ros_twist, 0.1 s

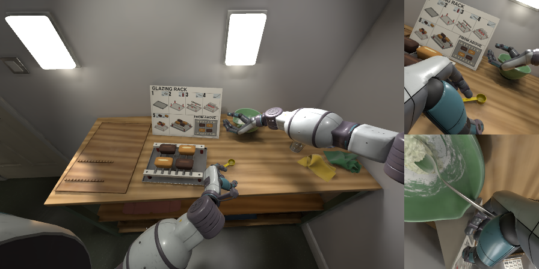R 805 -21 135, 49 87 6, -38 27 -88, 23, tips 21 36 153, 34 80 154, 9 80 155. L 445 -44 123, 49 -59 -64, -77 -63 0, 30, tips 21 -23 153, 22 -93 154, 9 -54 93. Base. Camera 110 13 726, 67 12 -73, 17 -99 0

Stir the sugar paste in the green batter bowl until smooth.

right_twist: {linear: {x: 0.000, y: 0.000, z: 0.000}, angular: {x: 0.00, y: 0.00, z: 0.00}}
right_gripper: {position: 0.024}
right_thumb: {thumb_x: 0.000, thumb_y: 0.000, thumb_z: 0.000}
right_index: {index_x: 0.000, index_y: 0.000, index_z: 0.000}
right_middle: {middle_x: 0.000, middle_y: 0.000, middle_z: 0.000}
left_twist: {linear: {x: 0.000, y: 0.000, z: 0.000}, angular: {x: 0.00, y: 0.00, z: 0.00}}
left_gripper: {position: 0.030}
left_thumb: {thumb_x: 0.000, thumb_y: 0.000, thumb_z: 0.000}
left_index: {index_x: 0.000, index_y: 0.000, index_z: 0.000}
left_middle: {middle_x: 0.000, middle_y: 0.000, middle_z: 0.000}
cmd_vel: {linear: {x: 0.000, y: 0.000}, angular: {z: 0.00}}
